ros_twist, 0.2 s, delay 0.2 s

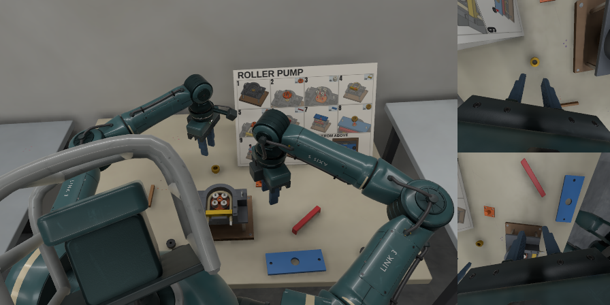R 408 -98 150, 1 1 -100, -81 -58 -1, 34. L 576 123 104, 0 0 -100, -99 16 0, 32. Base. Camera -113 -195 814, 67 25 -70, 28 -96 -7

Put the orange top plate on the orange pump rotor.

right_twist: {linear: {x: 0.065, y: -0.170, z: -0.143}, angular: {x: 0.01, y: 0.02, z: 0.66}}
right_gripper: {position: 0.034}
left_twist: {linear: {x: -0.031, y: -0.270, z: -0.036}, angular: {x: 0.01, y: 0.00, z: 1.15}}
left_gripper: {position: 0.032}
cmd_vel: {linear: {x: 0.000, y: 0.000}, angular: {z: 0.00}}
